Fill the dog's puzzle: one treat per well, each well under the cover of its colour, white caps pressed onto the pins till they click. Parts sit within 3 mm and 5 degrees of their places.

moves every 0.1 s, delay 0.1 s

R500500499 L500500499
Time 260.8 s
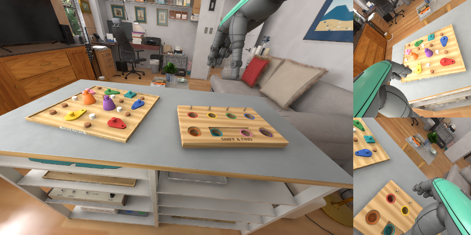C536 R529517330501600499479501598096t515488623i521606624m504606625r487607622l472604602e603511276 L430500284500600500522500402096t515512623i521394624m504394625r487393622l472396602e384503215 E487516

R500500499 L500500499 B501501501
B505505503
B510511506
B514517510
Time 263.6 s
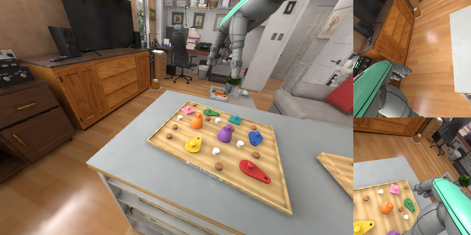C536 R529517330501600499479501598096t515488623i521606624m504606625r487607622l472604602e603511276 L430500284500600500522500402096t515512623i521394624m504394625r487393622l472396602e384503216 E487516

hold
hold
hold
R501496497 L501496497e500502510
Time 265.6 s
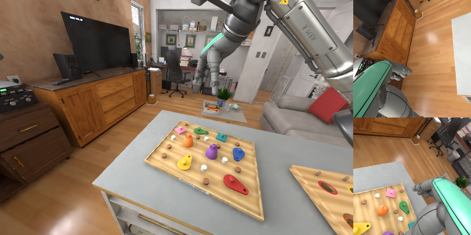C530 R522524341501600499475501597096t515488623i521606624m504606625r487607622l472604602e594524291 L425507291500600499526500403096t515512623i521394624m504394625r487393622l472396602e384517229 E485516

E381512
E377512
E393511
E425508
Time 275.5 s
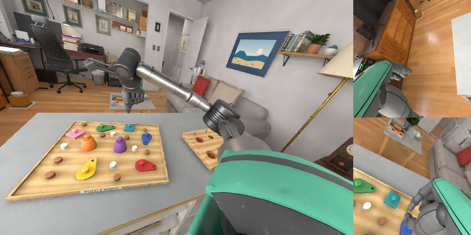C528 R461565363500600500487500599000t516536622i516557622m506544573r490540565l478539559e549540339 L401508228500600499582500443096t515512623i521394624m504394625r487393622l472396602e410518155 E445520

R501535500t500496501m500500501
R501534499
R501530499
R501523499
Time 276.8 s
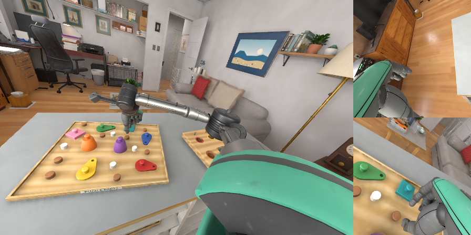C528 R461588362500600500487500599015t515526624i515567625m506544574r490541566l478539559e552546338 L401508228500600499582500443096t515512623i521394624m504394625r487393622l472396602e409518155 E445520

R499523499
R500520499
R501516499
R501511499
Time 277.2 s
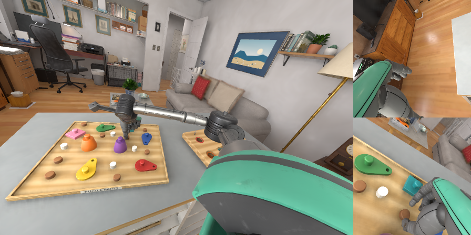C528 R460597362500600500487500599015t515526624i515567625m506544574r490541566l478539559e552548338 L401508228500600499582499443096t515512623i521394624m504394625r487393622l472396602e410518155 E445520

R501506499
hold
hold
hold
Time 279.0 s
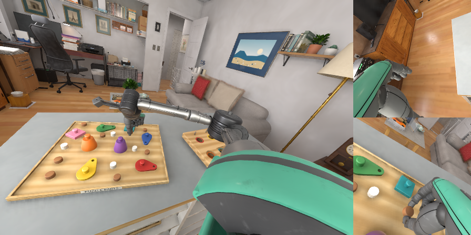C528 R466589363500600500490500600007t515531624i516563626m507544569r490540561l479540554e555547338 L401508228500600499582499443096t515512623i521394624m504394625r487393622l472396602e410518155 E445520

R549486507500511500500
R551491507500511500500m500500497r500501497l500500498
R551493506500512500500
R551494506499512499500m500500497r500501498l500501499
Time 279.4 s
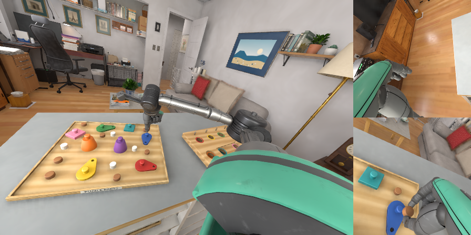C528 R483584366500600501503499600007t515531624i516563626m507544566r490541558l479540553e570541333 L401508228500600499582499443096t515512623i521394624m504394625r487393622l472396602e410518155 E445520

R551495507499512499500
R552496508500512500500
R552498507500512500500m500501499r499501499l500501499e524493481
R552499506500512500500e522495480
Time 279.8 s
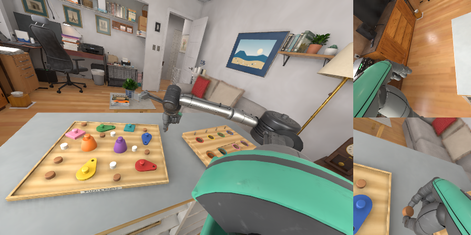C528 R507581369500600500523500597007t515531624i516563626m507544563r490542556l478541551e585535324 L401508228500600499582499443096t515512623i521394624m504394625r487393622l472396602e410518155 E445520

R551499507500512500500e520495480
R552500507500512499500e518494480
R552501507500512499500
R551502507500512500500
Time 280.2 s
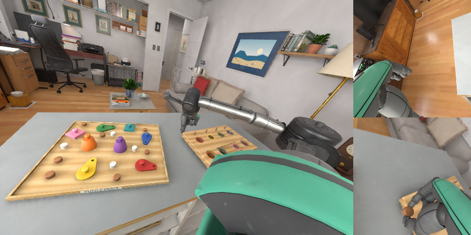C528 R528581373500600500540500592008t515531624i516563626m507545563r490543556l478542551e597532312 L401508228500600499582500443096t515512623i521394624m504394625r487393622l472396602e410518155 E445520

R550504506500511500500
R546505506500508500500
R537507505500506500500
R525508503
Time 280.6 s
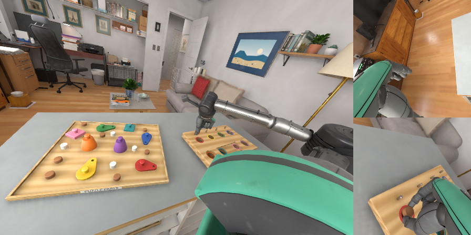C528 R545582375500600500551500586008t515531624i516563626m507545563r490543556l478542551e604529301 L401508228500600499582499443096t515512623i521394624m504394625r487393622l472396602e409518155 E445520

R514507501
R507503500500501499500
hold
hold
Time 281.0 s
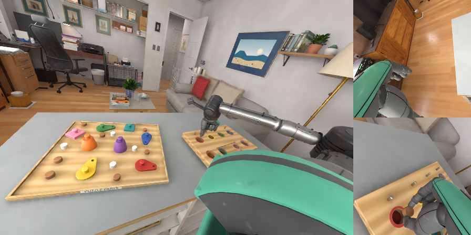C528 R552585376500600500554500584008t515531624i516563626m507545563r490543556l478542551e606528297 L401508228500600499582499443096t515512623i521394624m504394625r487393622l472396602e409518155 E445520

hold
R500507498t502509498i500492498
R499513498
R499515498
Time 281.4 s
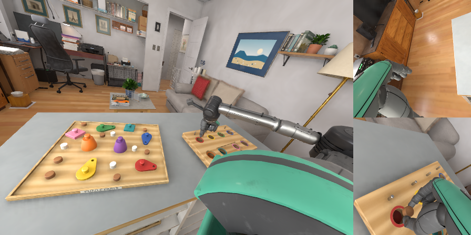C528 R552585376500600500554500584008t515531624i516563626m507545563r490543556l478542551e606528298 L401508228500600499582500443096t515512623i521394624m504394625r487393622l472396602e409518155 E445520

R500512498
R501507498
R501503499
hold
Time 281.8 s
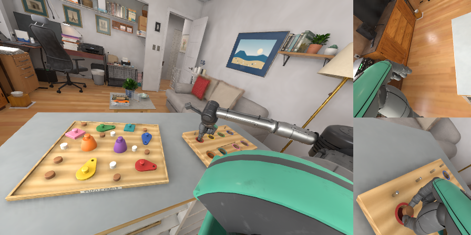C528 R552590376500600500554500584007t517532624i515564626m507545563r490543556l478542551e605528298 L401508228500600499582500443096t515512623i521394624m504394625r487393622l472396602e409518155 E445520

hold
R502503499
R503505499t499508497i501491497e498506507
R502505499e497505508
R501503500
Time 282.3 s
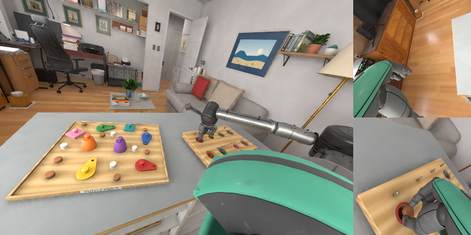C528 R552592376500600500554500584007t516532624i515563626m507545563r490543556l478542551e606528298 L401508228500600499582500443096t515512623i521394624m504394625r487393622l472396602e410518155 E445520

R501502500
hold
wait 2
Rt500504499i500496499
Rt501500500i500499500
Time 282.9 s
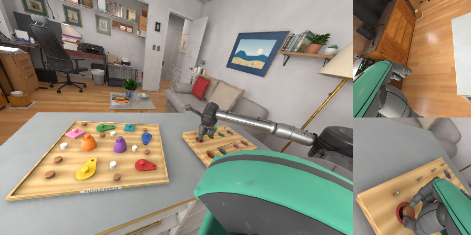C528 R552592376500600500554500584008t515531624i515563625m507545563r490543556l478542551e605528298 L401508228500600499582500443096t515512623i521394624m504394625r487393622l472396602e409518155 E445520

Rt500499500i500501500
Rt500498500i500502500
Rt500498500i500502500
Rt500498500i500502500
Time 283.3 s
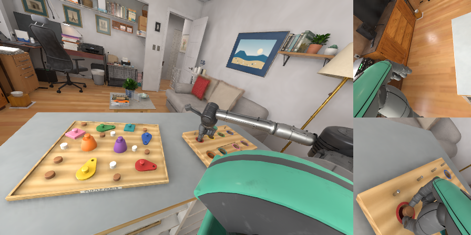C528 R552592376500600500554500584011t516529624i515565625m507545563r490543556l478542551e605528298 L401508228500600499582500443096t515512623i521394624m504394625r487393622l472396602e410518155 E445520

Rm500500502r500499502l500499501
Rt500498500i500501500m500499506r500499504l500499504
R501496499i500501500l501498506
R501487499m500500505r500499506l500500504
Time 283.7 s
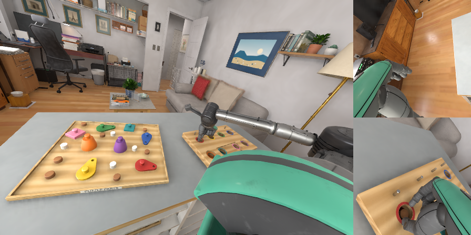C528 R552592376500600500554500584013t516527624i515567626m507544566r490542558l478541553e605528298 L401508228500600499582500443096t515512623i521394624m504394625r487393622l472396602e410518155 E445520

R491482497500498501500m499501504r500500504l500500503
R473485495500494501500r500501503l500500502
R456490493500489500500r500500502
R446494492500484500500m500500502r500500502l501500501
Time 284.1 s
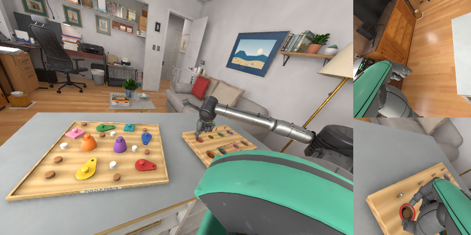C528 R547586375500600500551500586015t516527624i515568626m506545571r490541563l478540557e605529300 L401508228500600499582500443096t515512623i521394624m504394625r487393622l472396602e409518155 E445520

R443496492500481500500l501500501
R443497491500480500500r500499501
R443498491500479500500m500500501r500499501
R443499491501478500500l500499501
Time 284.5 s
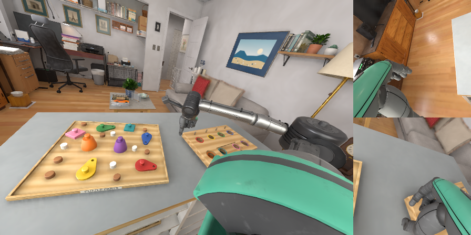C528 R521584371500600500524500597015t516526624i515568626m506544573r490541565l479540558e598531311 L401508228500600499582500443096t515512623i521394624m504394625r487393622l472396602e410518155 E445520

R442500491501479501500m500499501
R442500491500479501500
R443500491500479501500m500500501
R443501492500478500500m500500501
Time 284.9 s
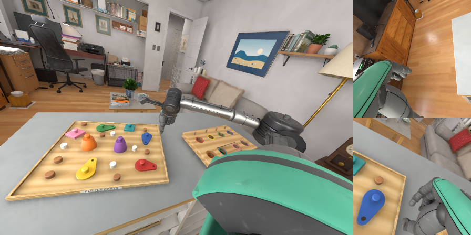C528 R499584368500600500497500600014t516526624i515568626m506544573r490540566l478539559e586535323 L402508228500600499582500443096t515512623i521394624m504394625r487393622l472396602e410518155 E445520

R443501492500478500500
R443502491500479501500
R443502491500479501500e455513519
R443503491501479501500e454511516
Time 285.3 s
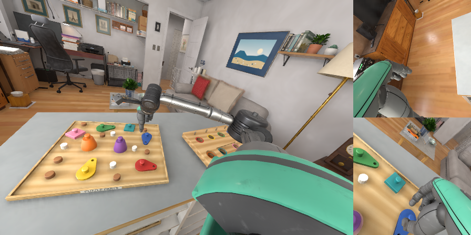C528 R472584364501600499463501593014t516526624i515568626m506543574r490540566l478539559e571541333 L402508228500600499582500443096t515512623i521394624m504394625r487393622l472396602e410518155 E445520

R443504491501479501500e453510513
R443507491500479501500e451511510
R446507492500481501500e452510507
R454509493501485501500
